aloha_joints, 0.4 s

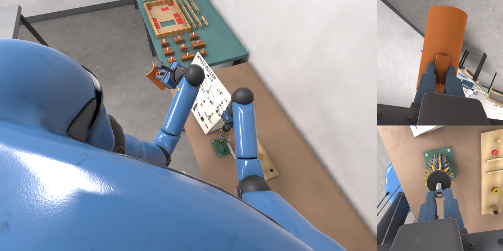R joints -33 24 85 0 -109 -17, 496 51 1035, 0 0 -100, 77 -64 0, 14. L joints 2 8 121 -57 -103 -106, 470 408 1200, 14 82 -56, -95 -5 -32, 17. Torso joints 842. Base. Camera 85 33 1747, 39 23 -89, 51 -86 0
[0.027, 0.148, 2.109, -0.992, -1.802, -1.857, 0.19, -0.571, 0.418, 1.487, -0.003, -1.903, -0.302, 0.15, 0.842, 0.000, 0.000, 0.000]

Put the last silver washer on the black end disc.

[0.026, 0.148, 2.109, -0.993, -1.802, -1.857, 0.10, -0.571, 0.418, 1.476, -0.003, -1.892, -0.303, 0.10, 0.842, 0.000, 0.000, 0.000]
